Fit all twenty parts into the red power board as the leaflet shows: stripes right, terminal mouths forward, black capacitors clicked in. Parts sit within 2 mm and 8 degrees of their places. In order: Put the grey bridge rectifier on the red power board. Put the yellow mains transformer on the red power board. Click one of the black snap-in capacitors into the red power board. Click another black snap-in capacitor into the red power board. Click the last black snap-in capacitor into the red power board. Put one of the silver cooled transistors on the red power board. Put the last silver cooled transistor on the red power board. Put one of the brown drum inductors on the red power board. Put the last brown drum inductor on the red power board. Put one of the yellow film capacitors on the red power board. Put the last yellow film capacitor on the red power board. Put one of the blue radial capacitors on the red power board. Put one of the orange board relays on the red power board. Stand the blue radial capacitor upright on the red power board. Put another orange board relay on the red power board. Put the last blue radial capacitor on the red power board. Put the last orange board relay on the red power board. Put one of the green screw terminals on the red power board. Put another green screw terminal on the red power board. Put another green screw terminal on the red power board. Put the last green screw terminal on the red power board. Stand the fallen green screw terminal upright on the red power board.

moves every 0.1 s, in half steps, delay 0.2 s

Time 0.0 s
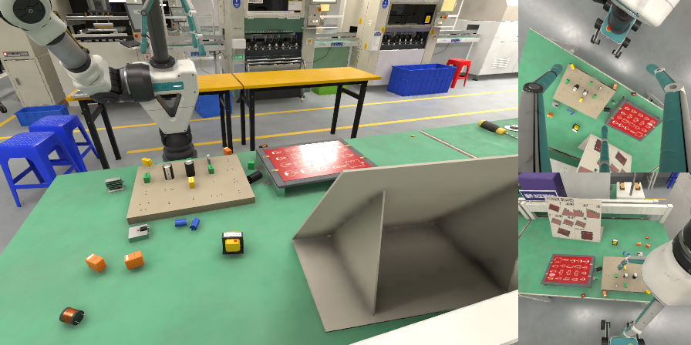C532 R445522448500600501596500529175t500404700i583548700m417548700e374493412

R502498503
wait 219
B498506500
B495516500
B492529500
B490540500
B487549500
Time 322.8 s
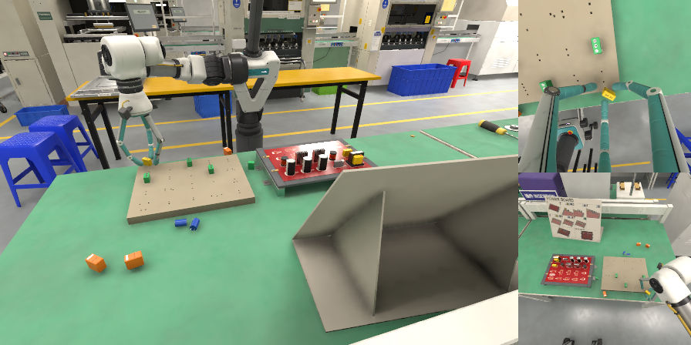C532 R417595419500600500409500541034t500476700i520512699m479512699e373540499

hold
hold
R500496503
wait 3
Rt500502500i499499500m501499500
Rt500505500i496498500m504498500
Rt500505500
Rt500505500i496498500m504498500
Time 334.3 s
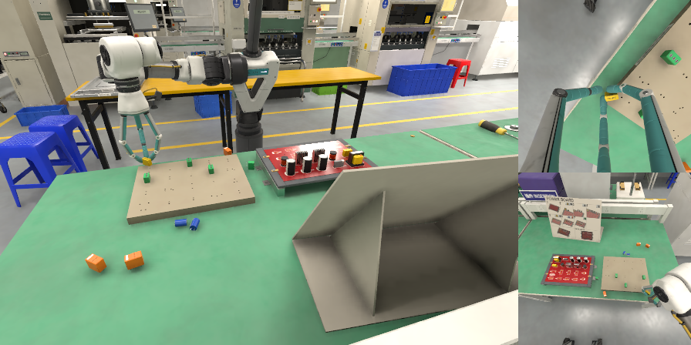C532 R413595424500600501539501408011t500489699i510505699m487505701e370544502

hold
Rm516511497
hold
Rm517511496
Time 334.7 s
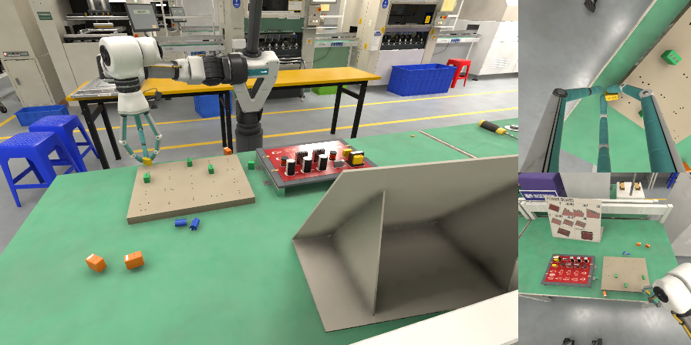C532 R413595424500600501539501408010t500489699i510505699m488504700e370544502

hold
hold
Rm517512495
Rm518512495
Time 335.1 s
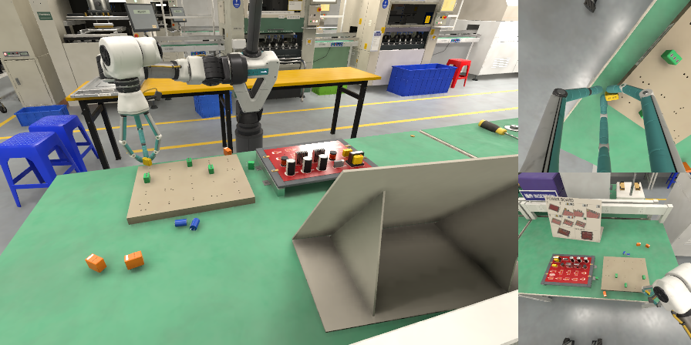C532 R413595424500600501538501408010t500489699i510505699m488505700e370544502

hold
Rm518512496
hold
Rm519512496
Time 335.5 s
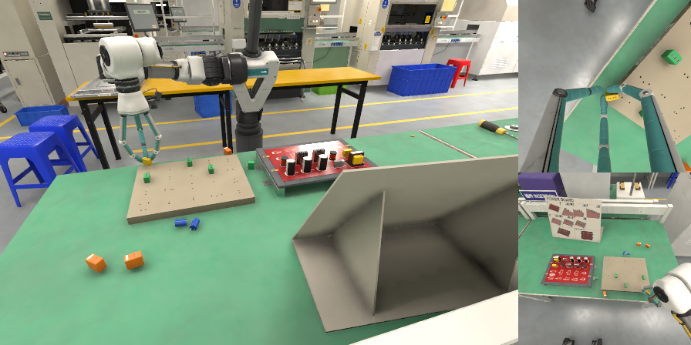C532 R413596424500600501538501408010t500489699i510505699m488505699e370544502

Rm519512496
hold
Rm520512495
hold
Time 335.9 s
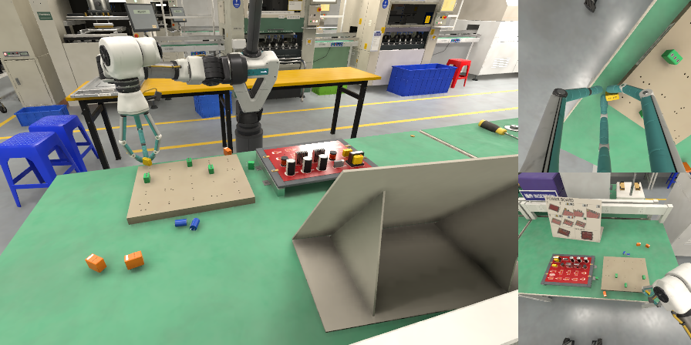C532 R413595424500600501538501408010t500489699i510505699m489505700e370544502

Rm519513495
Rm520513495
Rt500498500i501501500m518514495
Rt500493500i506504500m512518495
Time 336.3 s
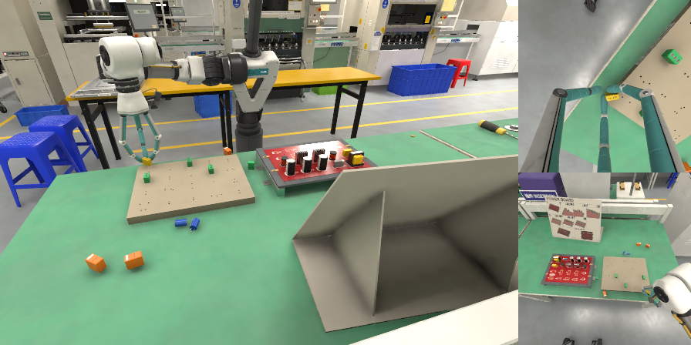C532 R413596424500600501538501408009t500489699i510505699m490505700e370543502

R514490499t500489500i509506500m508520496
R514490499497490500500m507521496
R513490498497476500500m507521497
R509490496496458498500m507521498
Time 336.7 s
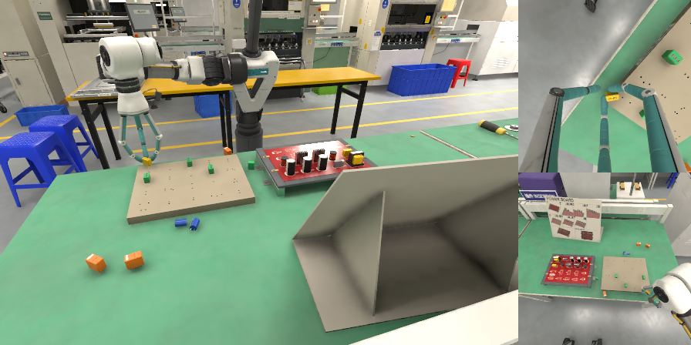C532 R413596424500600501538501408019t500482699i515508699m488506698e370544502

R507492492498440497500m508521498
R505492489499426498500m508522499
R505490486499420498500m507523500
R505490484497422500500m505525501
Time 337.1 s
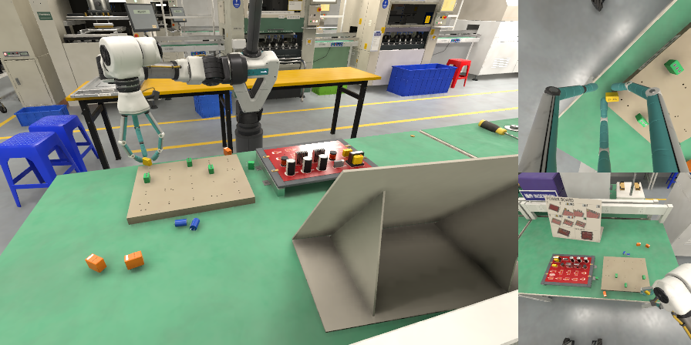C532 R413595425500600501554501416028t500478699i519511699m485507697e369544503

R508490487496430498500m503527501e506494491
R502494493498446501500m503513499
R497496500500464500500m498497501
R497498500500480500500m495486502
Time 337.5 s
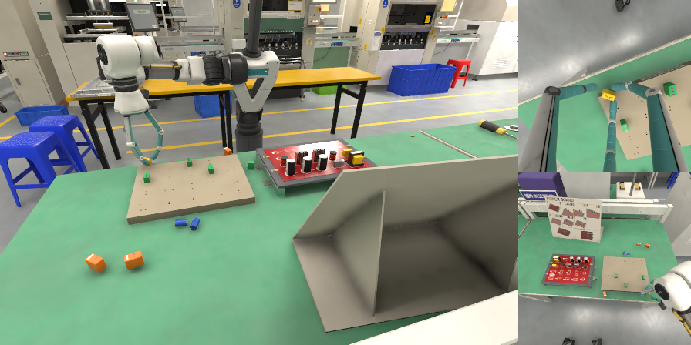C532 R414595422500600500583500445038t500478699i519511699m490530698e371544501

Rm494483502
Rm497490501
Rm496490500
hold
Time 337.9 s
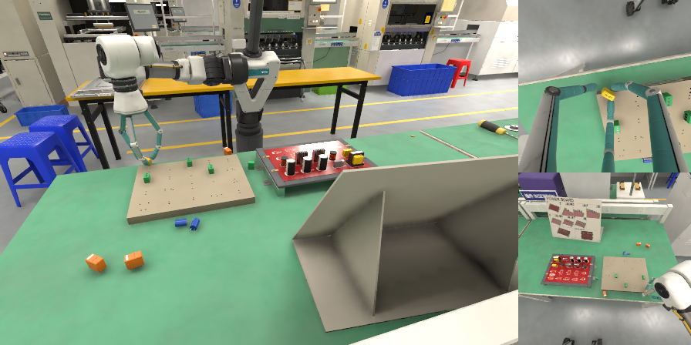C532 R413595421500600500591500458033t500478699i519511699m485520699e371543501

hold
hold
hold
R502496503
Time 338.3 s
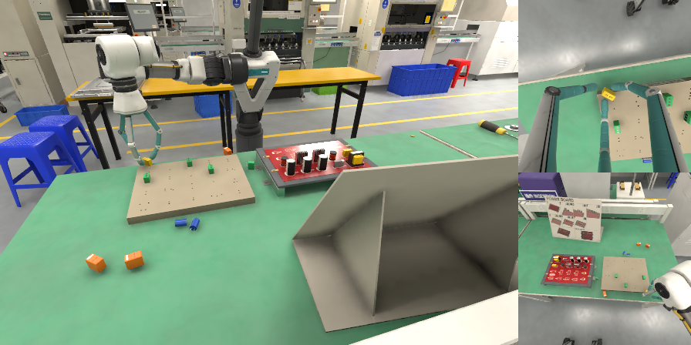C532 R413595422500600500591500459031t500478699i519511699m481511699e370543501

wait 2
Rt500509501i491495501m509495501
hold
Rt500510500i491494500m510495500
Rt500509499i493496499m509495499
Ri492495498m513493497
R502496503i488493498m515494497
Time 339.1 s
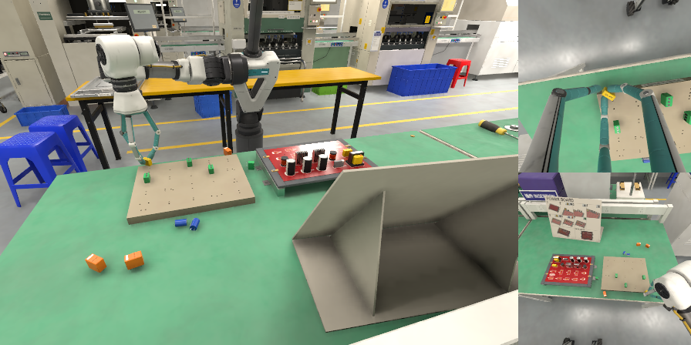C532 R413595421500600500591500459014t500487700i511506700m488507701e370543501

Rt500504499i487494497m517493494
Rt500506499i485494496m520493493
Rt500509498i482493493m521495492
Rt500510498i481494493m521496493
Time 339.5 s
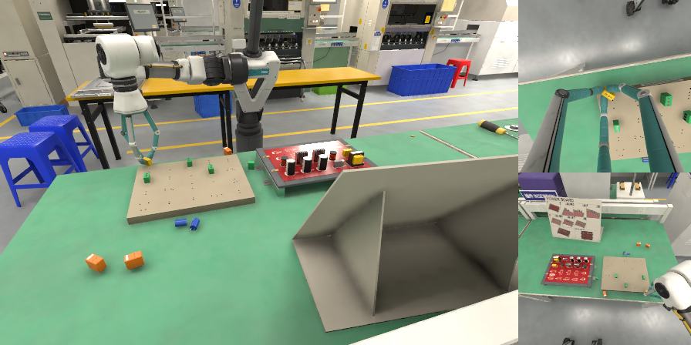C532 R413594421500600500591500459008t500491700i510504701m489505702e371543501

hold
hold
hold
hold
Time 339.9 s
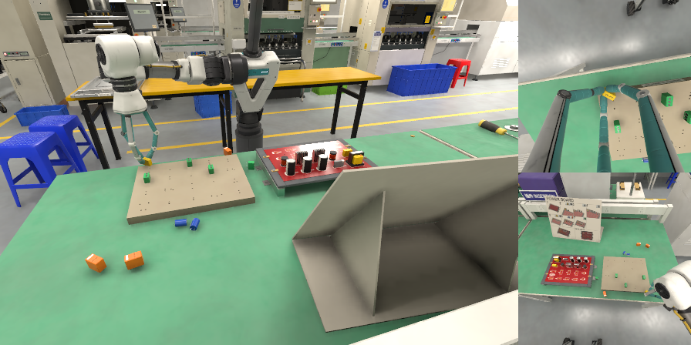C532 R413594422500600500591500459006t500494700i509504701m489504702e370543501

hold
R510496500t500499499i482496494m507499497
R512496499t500498498i485497495m511499495
R515494497t500498497i488498496m514500495
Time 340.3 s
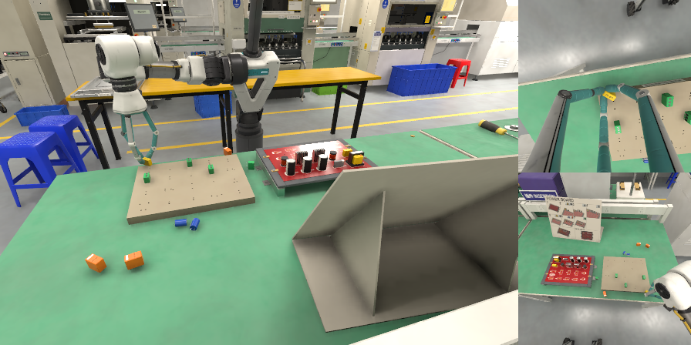C532 R413595422500600500591500458005t500494700i509503701m489504702e370543501

R512494496t500502497i490499497m520501494
R512492496t500506498i492500497m524501493
R515492497t500511498i492500497m524502492
R516490498
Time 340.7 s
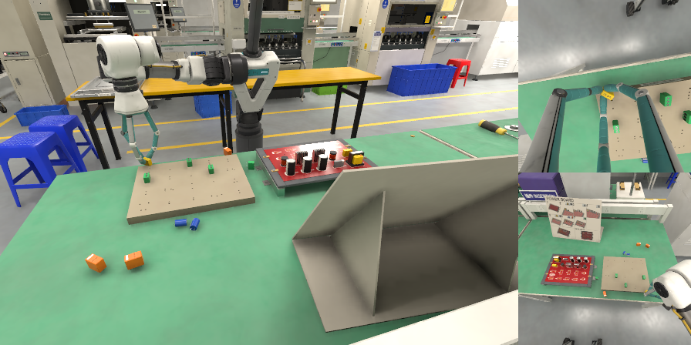C532 R414595421500600501591500458009t500489699i509500701m488504701e371543501

R519490499
R520490497t500509499i491500497m507494497
R520490497t500512498i492500497m510490496
R519492499i494500498m513488495
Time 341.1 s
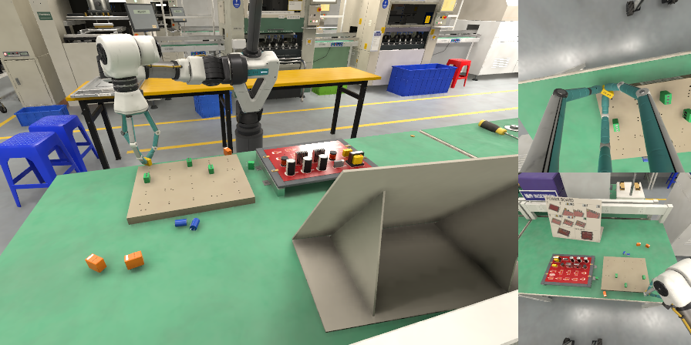C532 R414594421500600501591501458010t500488700i511500701m491507701e372543500

Rt500518494m516491494
Rt500521493i495500498m519495493
Rm523500492
Rt500513496m507506499
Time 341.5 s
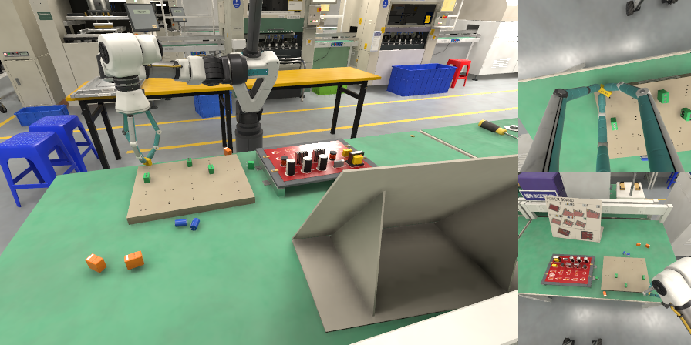C532 R415594420499600500591501458012t500484703i511499700m489499700e372542499

Rt500519493m510510498
Rt500521493i495499498m512510498
Rm516507496
Rm521503494
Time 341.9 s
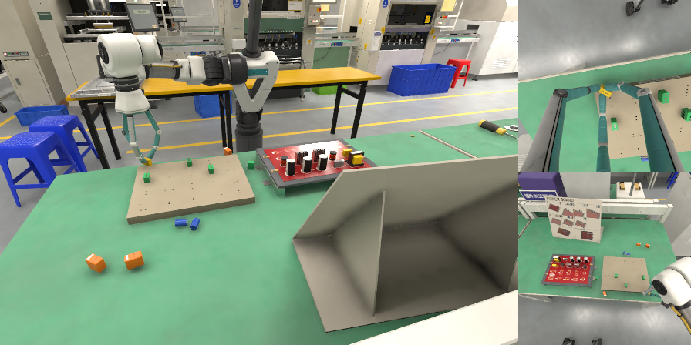C532 R415594420499600501591501458012t500484702i511500700m489503701e372542499

Rm523500492
hold
hold
hold
